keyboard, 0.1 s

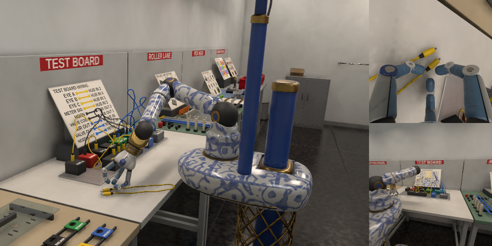R -262 571 1186, -47 85 -24, -77 -26 58, 24, tips 0 -21 132, 16 10 133, -17 10 132. Base. Camera 597, 1 25 97, 100 -5 0

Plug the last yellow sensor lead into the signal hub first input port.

> a2 f7 s1 z2
